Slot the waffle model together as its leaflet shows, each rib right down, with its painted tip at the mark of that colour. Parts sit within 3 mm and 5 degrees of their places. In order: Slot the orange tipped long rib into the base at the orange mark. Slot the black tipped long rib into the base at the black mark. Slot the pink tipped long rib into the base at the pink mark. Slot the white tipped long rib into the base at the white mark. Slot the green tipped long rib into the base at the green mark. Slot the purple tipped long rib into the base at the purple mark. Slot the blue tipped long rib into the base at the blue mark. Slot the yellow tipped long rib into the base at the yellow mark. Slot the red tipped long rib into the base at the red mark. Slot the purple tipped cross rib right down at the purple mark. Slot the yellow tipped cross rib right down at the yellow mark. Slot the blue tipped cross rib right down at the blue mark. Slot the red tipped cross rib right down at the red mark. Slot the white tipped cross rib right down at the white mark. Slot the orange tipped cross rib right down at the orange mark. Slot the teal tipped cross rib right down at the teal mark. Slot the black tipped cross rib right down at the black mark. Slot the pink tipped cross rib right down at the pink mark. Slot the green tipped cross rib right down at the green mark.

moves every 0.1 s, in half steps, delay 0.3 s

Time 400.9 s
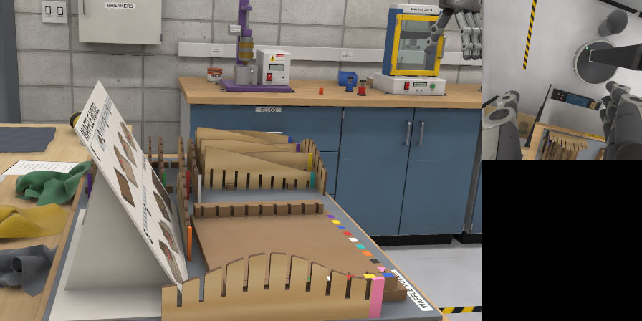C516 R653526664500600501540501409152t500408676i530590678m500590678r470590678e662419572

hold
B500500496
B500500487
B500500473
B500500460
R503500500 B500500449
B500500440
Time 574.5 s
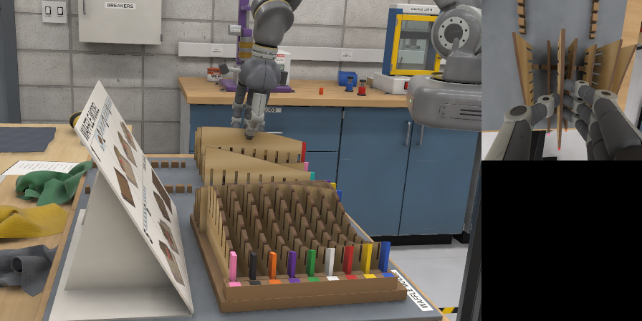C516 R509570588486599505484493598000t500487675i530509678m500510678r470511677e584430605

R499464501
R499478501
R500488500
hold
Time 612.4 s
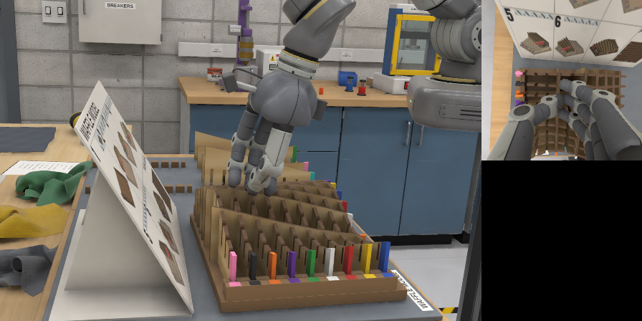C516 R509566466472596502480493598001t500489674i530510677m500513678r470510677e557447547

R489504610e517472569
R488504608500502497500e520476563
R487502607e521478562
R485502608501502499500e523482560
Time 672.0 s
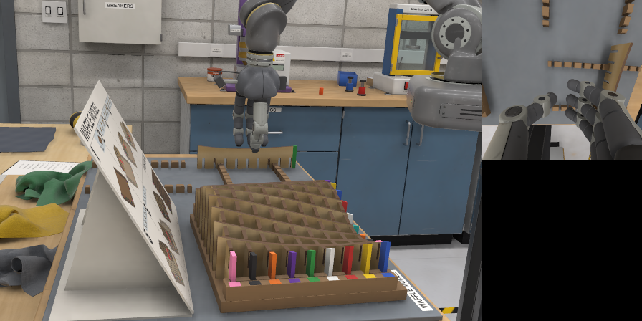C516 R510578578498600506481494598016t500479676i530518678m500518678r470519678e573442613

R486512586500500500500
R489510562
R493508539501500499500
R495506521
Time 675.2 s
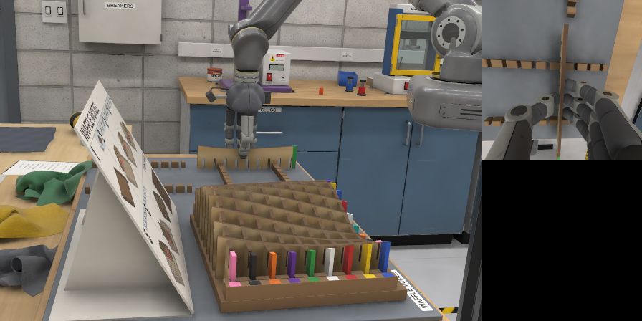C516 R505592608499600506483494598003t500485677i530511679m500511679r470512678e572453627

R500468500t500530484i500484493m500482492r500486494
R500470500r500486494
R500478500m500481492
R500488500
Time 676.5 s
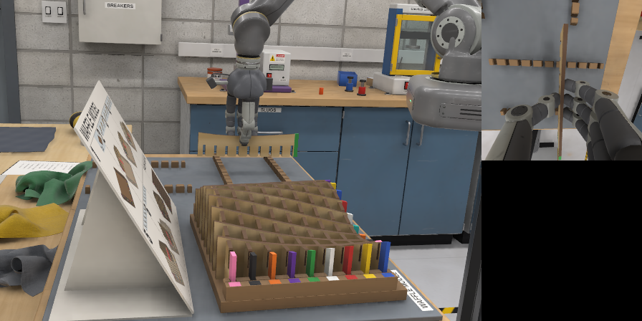C516 R506582603499600506483494598000t500488676i530510678m500510679r470511678e576447623

R514476400501500499500e486484456
R513478399e482488454
R515480397e482488457
R516478399500498500500e485490457
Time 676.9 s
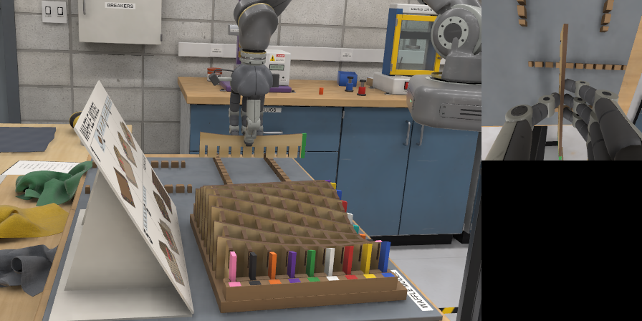C516 R509577582499600506483494598000t500488676i530510678m500510679r470511678e574442614

R517478403
R514478403i500486494m500481491
R514476400
R516476396e479500454
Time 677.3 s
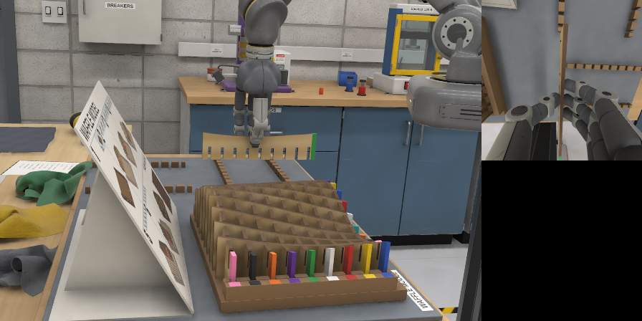C516 R513572556499600507482493598000t500488676i530510678m500510679r470511678e569439601

R516478396499498499500e475504455
R515480397e475506449
R510478399e478508447
R510478399e477512445
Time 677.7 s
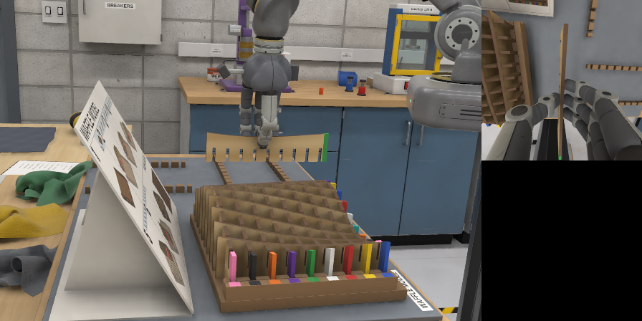C516 R516567534499600507482493598000t500488676i530510678m500510679r470511678e565438590

R510480399500500500500e477514442
R513482399t500527486m500480491e477516440
R515480397e482516438
R514478400e483516437
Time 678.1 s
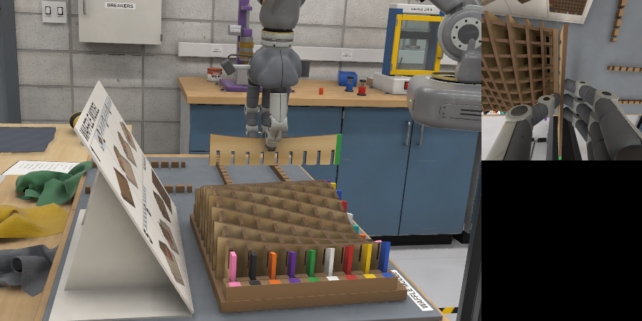C516 R518563514500600507481493598000t500488676i530510678m500510679r470511678e561440580

R513480401500498500500e486518434
R511484403e487522433
R512492400e486528429
R513502399e485534424
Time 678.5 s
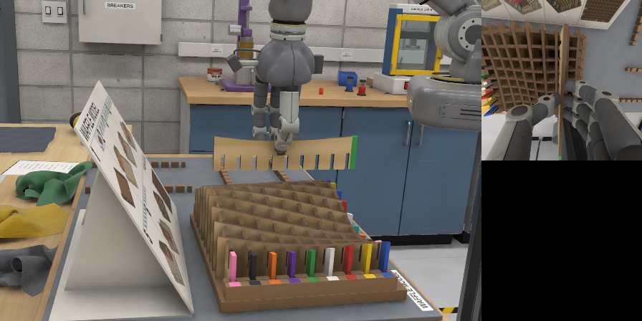C516 R522558489500600508481492598000t500488676i530510678m500510679r470511678e556444562

R513514399e487542420
R512524400e491548419
R511530403e495552418
R513534410499498501500e498554421
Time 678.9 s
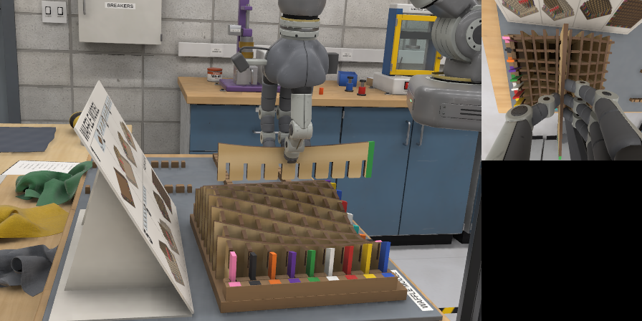C516 R524557466500600508480492598000t500488676i530510678m500510679r470511678e553452545

R509538432e498546439
R503540459e496536460
R499530482499500501500m500479490e497522481
R499518496e496512493
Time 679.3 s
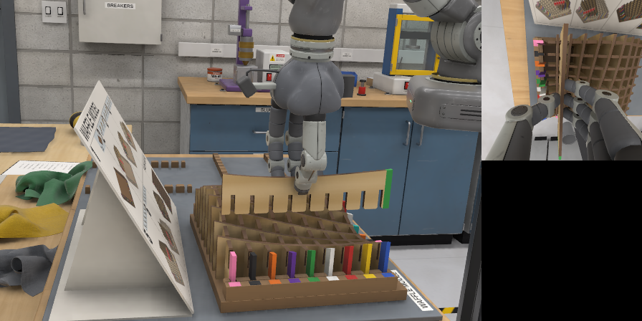C516 R527563448500600509480492598000t500488676i530510678m500510679r470511678e552461532

R500508500
hold
hold
hold
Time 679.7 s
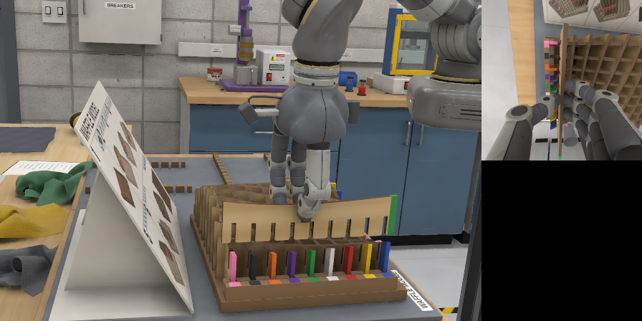C516 R527570442500600509480491598000t500488676i530510678m500510679r470511678e552467525

hold
R499504499501500501500
R497512497
R500524497501500501500
R499534499
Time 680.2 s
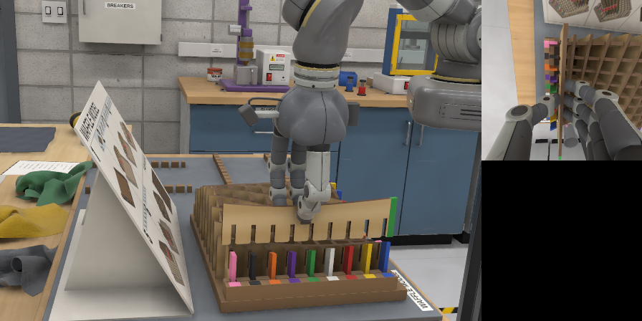C516 R527570442500600508480492598000t500488676i530510678m500510679r470511678e552467526

R500534500
R500526500
R500520500
R500518500
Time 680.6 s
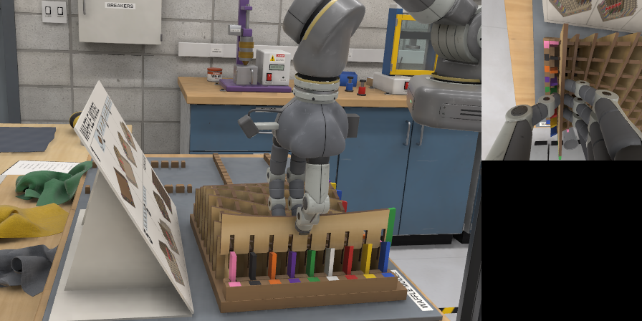C516 R527576441499600509480491597000t500488676i530510678m500510679r470511678e551471523

R500516500
R499516499
Rt500525486i500487494m500484493
hold
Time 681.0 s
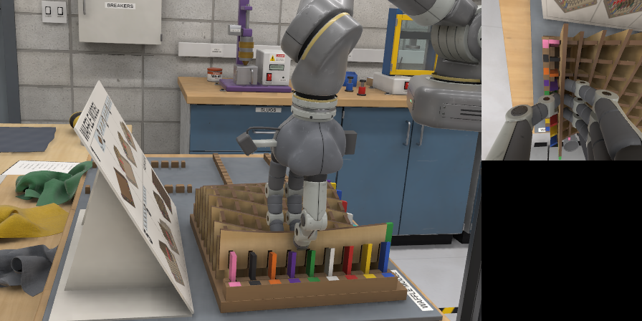C516 R527581441499600509480491597000t500491675i530508677m500508678r470509677e550473522

R500500500
hold
hold
hold
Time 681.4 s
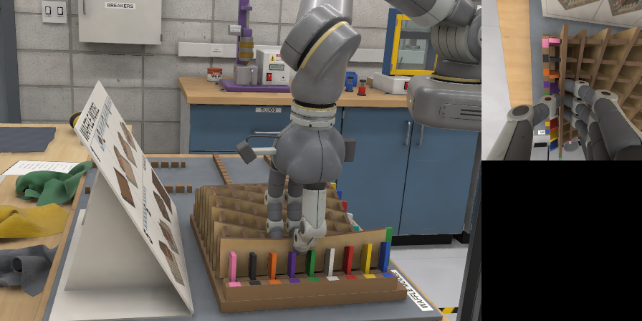C516 R527583441499600509480491597000t500490675i530509677m500509678r470510677e550474522

Rt500513494i500492497m500491496r500493497
Rt500501500i500499500m500499500r500499500
Rt500499500i500501500m500501500r500501500
Rt500498499i500501499m500501499r500501499
Rt500498499i500502499m500502499r500502499
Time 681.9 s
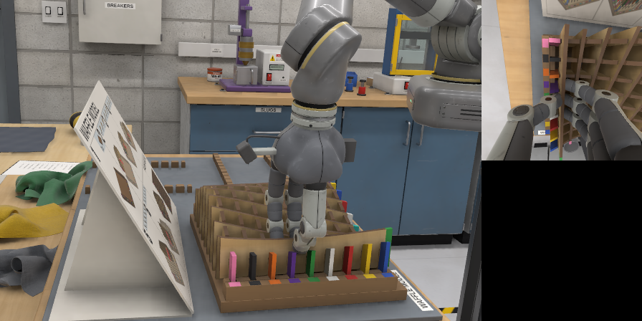C516 R527583441499600509480491597000t500491675i530510678m500510679r470511678e550474522

Rt500496499i500503499m500505498r500504499
Rt500495500i500504500r500505500
Rt500494501
Rt500494501m500501500r500500501
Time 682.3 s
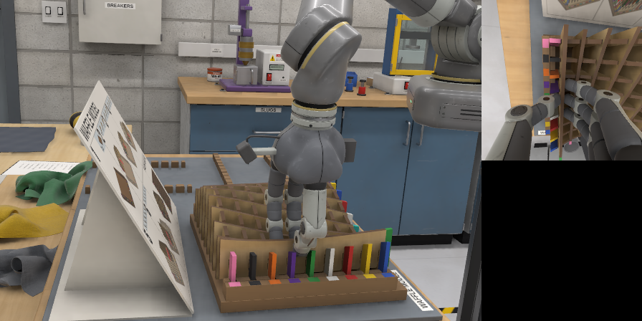C516 R527583441499600509480491597003t500487675i530513678m500514679r470514677e550474522

Rt500495501
Rt500495501m500499500
hold
Rt500497501
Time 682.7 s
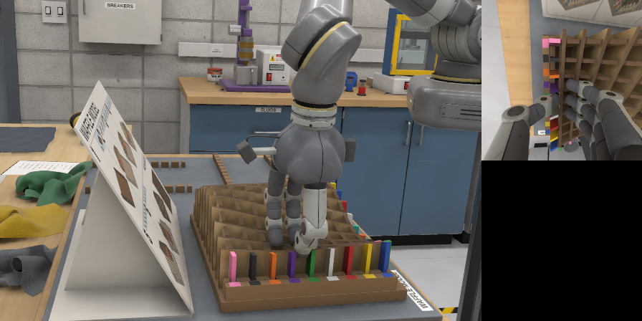C516 R527583441499600509480491597011t500482675i530516678m500517678r470518678e550474522

Rt500498501
Rt500499501
R500492500
R500478500t500500501
R500460500e504482510
R501444501t500502500e506474513
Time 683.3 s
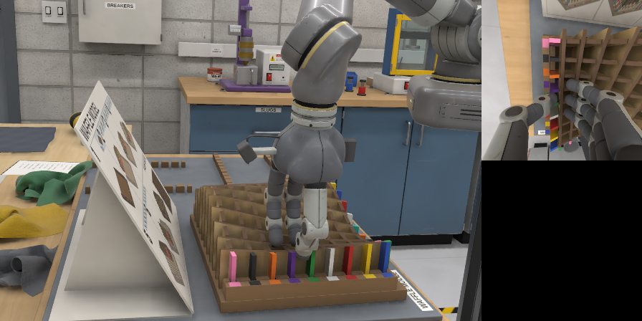C516 R527582441499600509480491597014t500479676i530517678m500516678r470517678e550473522

R501450501e508476509
R501474501t500502499
R500496500
hold
